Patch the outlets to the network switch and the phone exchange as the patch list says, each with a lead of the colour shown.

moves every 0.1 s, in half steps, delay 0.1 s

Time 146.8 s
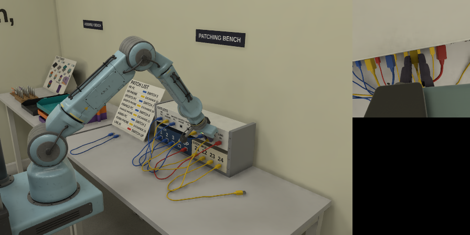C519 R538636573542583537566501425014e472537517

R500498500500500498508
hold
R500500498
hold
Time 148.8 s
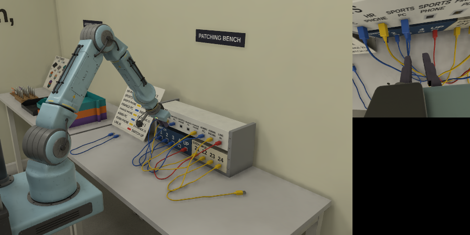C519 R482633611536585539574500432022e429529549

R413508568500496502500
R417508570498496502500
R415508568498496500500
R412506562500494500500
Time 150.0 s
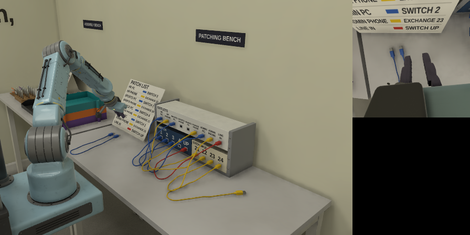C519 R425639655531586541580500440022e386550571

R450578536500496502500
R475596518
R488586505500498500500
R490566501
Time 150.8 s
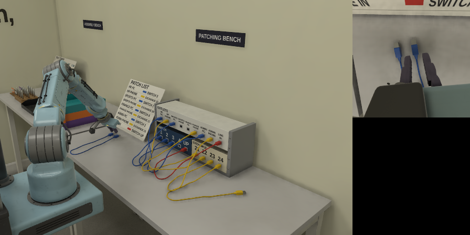C519 R417662660529586541582500442022e382567579

R500504502
R504520506500502500500
R509538511500504500500
R509540513
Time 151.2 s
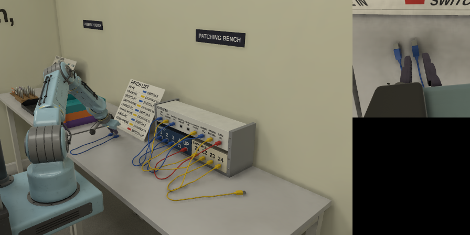C519 R418667661530586541581500441022e382571581

R507528508
R504516502
hold
R500500500
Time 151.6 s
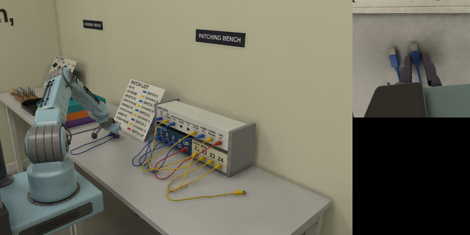C519 R419671663530586541581500441022e383575582

R500500500500500500486
hold
R500500500
hold
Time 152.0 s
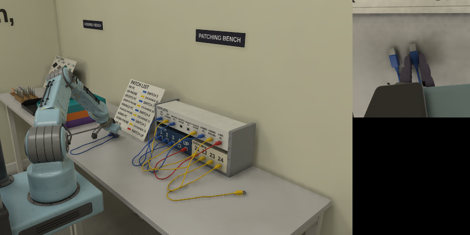C519 R419671663530586541581500441014e383575582

hold
hold
R500494500
R502468496
R505438490
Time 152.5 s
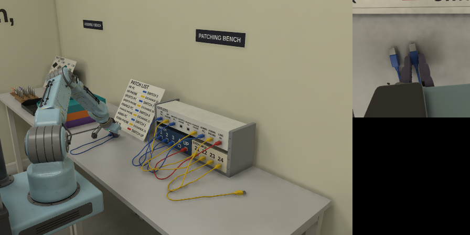C519 R419668662530586541581500441014e383573581

R520420476500504500500
R537420461498506500500
R551418450500508502500
R556420444500508500500
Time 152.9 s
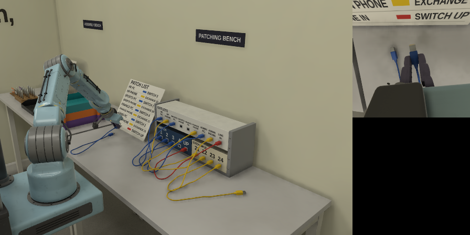C519 R426651654531586540578500438014e386556575

R560432444498506500500
R566442443498506500500
R574452441500508500500
R576456438500508500500
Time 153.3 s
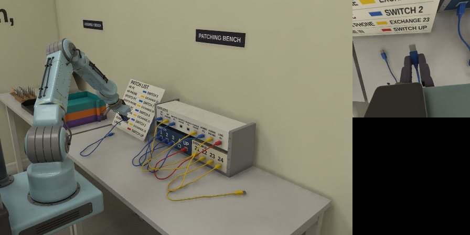C519 R441637641533587538575500434014e395541566

R580460434500506500500
R585464432500506500500
R588472434500506500500
R590480437498506500500
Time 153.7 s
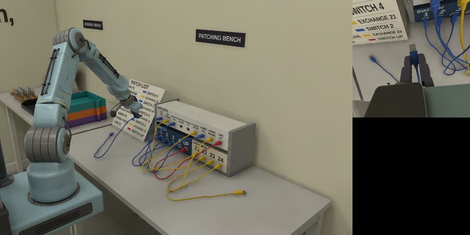C519 R459629627535586536571500430014e407531558

R592486443500506500500
R593492449500506500500
R595496451500506500500
R593502455500506500500
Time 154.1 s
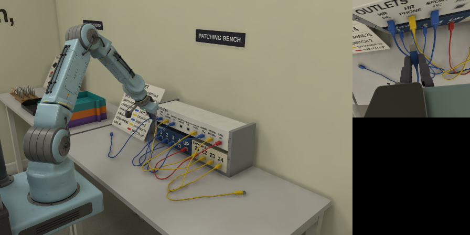C519 R480627615537587534568500427014e422528551

R587520460500506500500
R576542467500504500500
R555568478
R533590492
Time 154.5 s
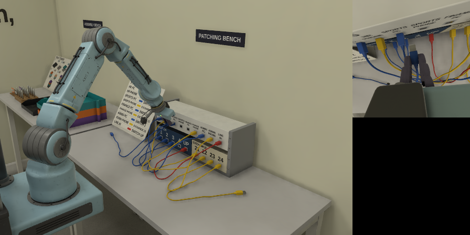C519 R495634608538587533566500425014e434531550

R514590501
R504578500
R500566500
R502562502
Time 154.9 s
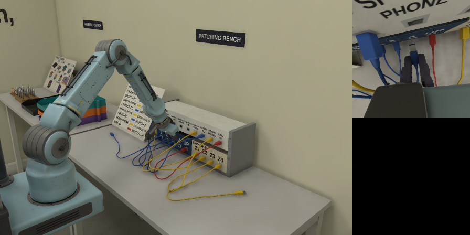C519 R498654608537587533566500425014e444544557

R506550504
R508536505
R506520504
hold
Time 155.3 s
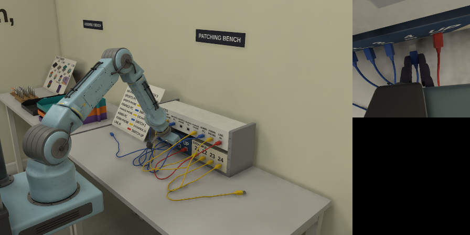C519 R500663609538587533566500425014e447551560

hold
hold
R504502506
R511504509
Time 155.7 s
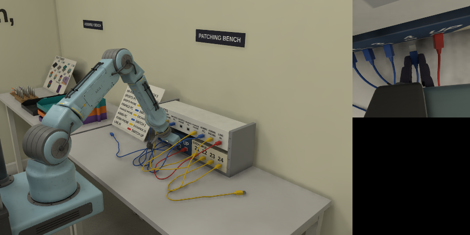C519 R500663609538587533566500425014e448551560

R513504511
R513502509
R515500511
R517502515
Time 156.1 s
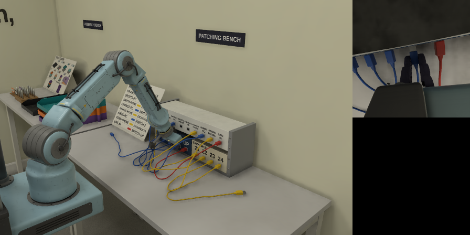C519 R503663611537587533566500425014e449553561

R517502515
R515504515
hold
hold
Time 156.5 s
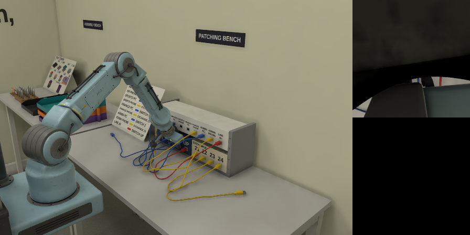C519 R504663613537587532566500424014e449554562

R506502506
R502502500
hold
hold
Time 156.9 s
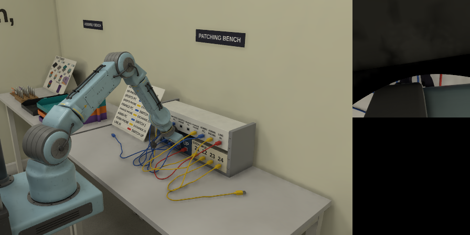C519 R504663613538587533566500425014e449554561

hold
hold
hold
hold
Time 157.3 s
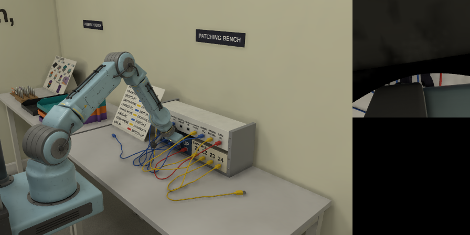C519 R504663613538587533566500425014e449554561

hold
hold
hold
hold
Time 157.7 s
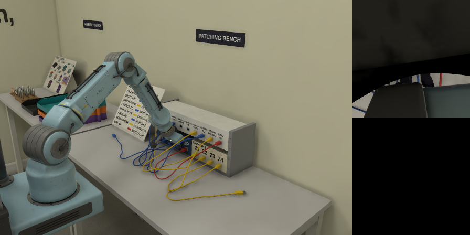C519 R504663613538587533566500425014e449554561

hold
hold
hold
hold
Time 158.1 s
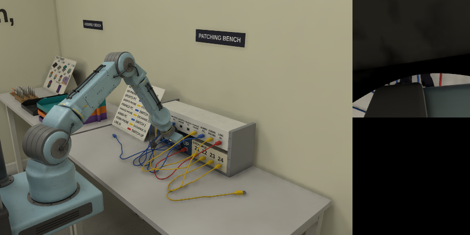C519 R504663613538587533566500425014e449554561

hold
hold
hold
hold
R502502500500500500515
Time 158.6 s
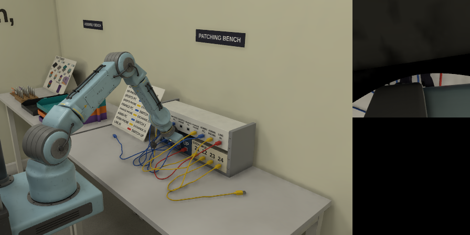C519 R504663613538587533566500425014e449554561

R502502500500500500508
hold
R502500498
R500500498
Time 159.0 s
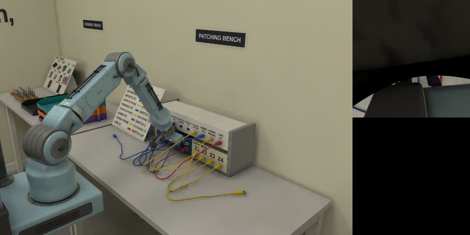C519 R504663613537587533566500425022e449554561

R498498498
R494492498
R487474493
R483454485
R482436479
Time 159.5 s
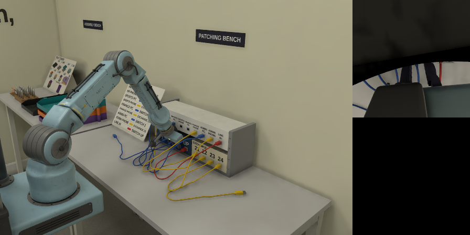C519 R502659611538587533566500425022e447549559

R486424479
R491414485
R496408494
R488410503500498500500
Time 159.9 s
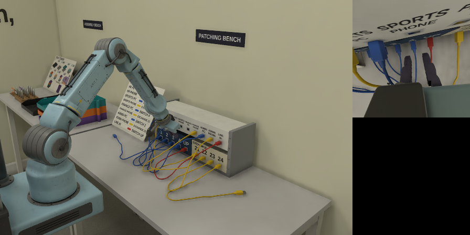C519 R499642608538586533566500425022e440535551

R475424512500494500500
R452456529500482500500
R437492543502470500500
R429510549502466500500
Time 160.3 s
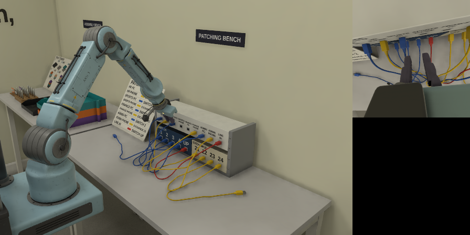C519 R491629612534586537573500432022e436529547

R425514549502466500500
R421516552502466500500
R420516554502464500500
R417516552502464500500
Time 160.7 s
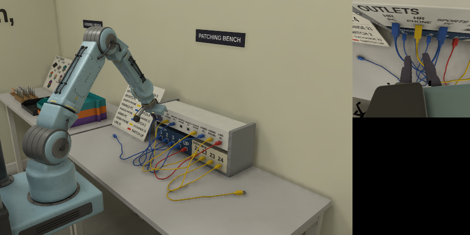C519 R477631622525586545587501450022e436530548

R417516550502464500500
R417516550502464500500
R421516550502466500500
R421514550504466500500
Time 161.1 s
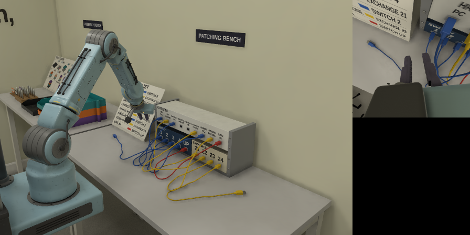C519 R457635634510585551598501479022e436535553

R419512552504466500500
R419514552502464500500
R417516552502464500500
R421516550502466500500
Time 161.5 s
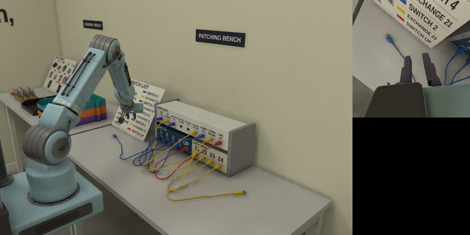C519 R439638646496584554600500506022e437542559

R423518546502466500500
R433528541502468502500
R444542536502470502500
R466566526502476500500
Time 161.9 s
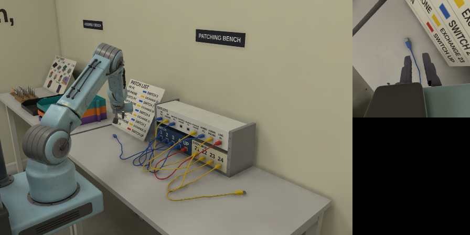C519 R423644656483583552595500531022e439553566

R479586518502482500500
R488580507500488500500
R494560500500492500500
R498530498
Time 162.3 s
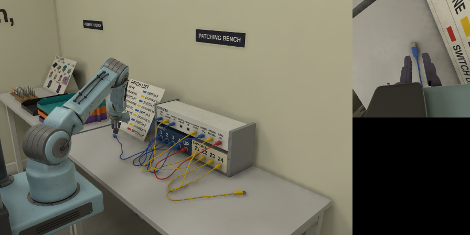C519 R418660659476583550590500544022e442567572

hold
hold
hold
R498522504500494502500
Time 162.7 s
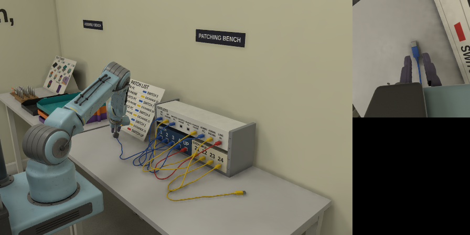C519 R418663659476583550590500544022e443568572

R495540508500488502500
R495542508500492500500
R492526507
R494514502
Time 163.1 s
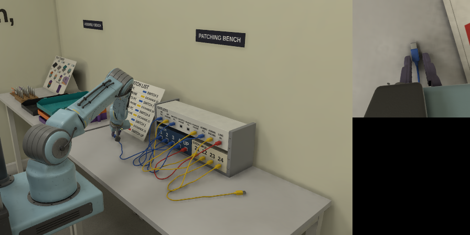C519 R417670660473583549587500549022e444576574

R500506500
hold
R500500500500500500486
hold
hold
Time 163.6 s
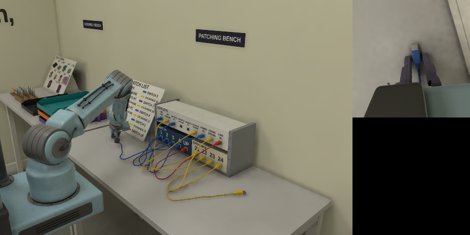C519 R416671661473583549587500549022e444576575

hold
hold
hold
hold
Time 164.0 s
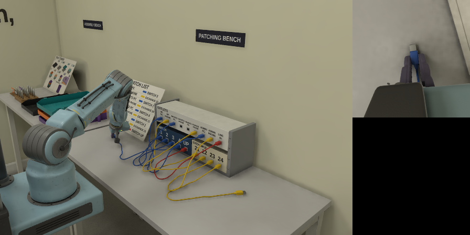C519 R416671661473583549587500549014e444576575

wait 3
R500496500
R502474496
R505448486500504500500
R516434465500516500500
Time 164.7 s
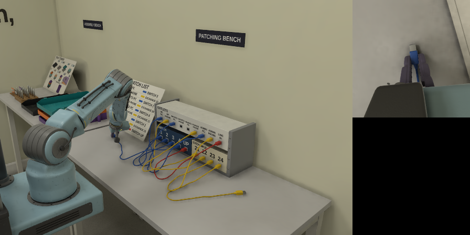C519 R417667660473583549587500548014e444571573

R524434446500530500500
R530440442500534500500
R536444441500534500500
R542448437498534500500
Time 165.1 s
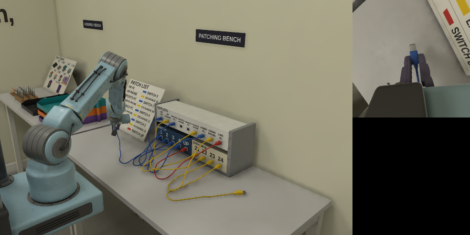C519 R421655650482583554595500531014e440554566

R545452431498536500500
R549460428500534500500
R555464424500534500500
R560468420498536500500
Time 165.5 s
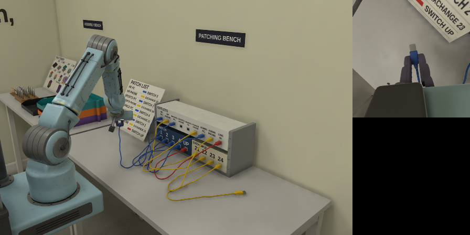C519 R433643633499583556600500502014e433534554

R557472422498534500500
R561474425500534500500
R567474427500534500500
R573478429498534500500
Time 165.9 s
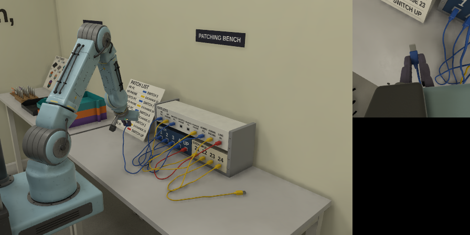C519 R446636616513583555597501475014e430524544

R577482430498532500500
R584486436500532498500
R592490439500532498500
R590496445500528500500
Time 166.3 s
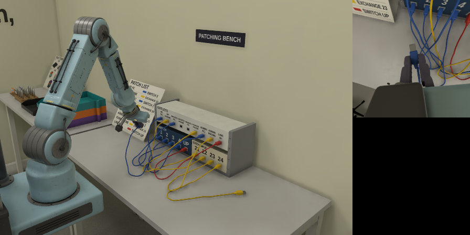C519 R464633601527583550588500452014e432521537

R591496449500528500500
R593496457500528500500
R596498465500528500500
R601506485498524500500
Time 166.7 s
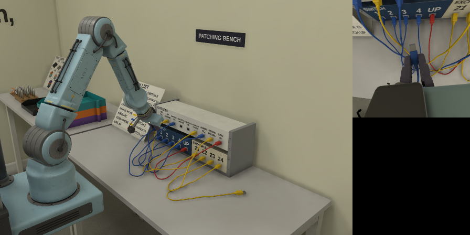C519 R485632590537583543575500434014e439522534

R599514507498520500500
R582522526500514500500
R565522535
R545518535500502498500
